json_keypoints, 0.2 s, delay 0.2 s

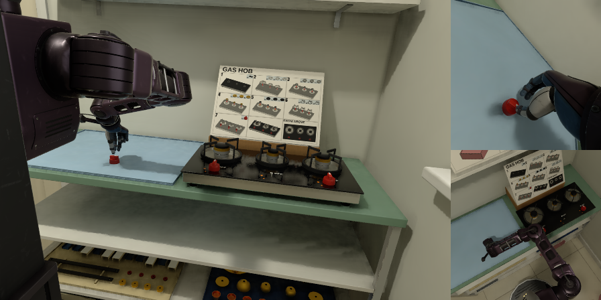R 521 85 54, -1 0 -100, 99 14 -1, 19, tips 12 24 104, 20 55 105, 6 55 105, -8 34 55, -18 33 50. Base. Camera -394 -438 417, 94 13 -33, 15 -99 6
{"arm": {"points": [521.6, 85.7, 174.3, 501.5, 82.4, 54.4, 540.2, 87.8, 54.1], "thumb": [12.5, 23.7, 104.2], "index": [19.7, 55.3, 105.3], "middle": [5.8, 55.5, 105.1], "ring": [-8.4, 33.5, 55.1], "little": [-17.6, 32.5, 49.6]}, "base": [0.0, 0.0, 0.000]}

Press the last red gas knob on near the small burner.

{"arm": {"points": [519.1, 86.8, 169.5, 499.2, 83.7, 49.6, 538.0, 89.1, 49.4], "thumb": [12.5, 23.6, 104.0], "index": [19.8, 55.6, 105.1], "middle": [5.7, 55.9, 105.0], "ring": [-8.4, 33.5, 54.7], "little": [-17.4, 32.5, 49.7]}, "base": [0.1, -0.1, 0.000]}
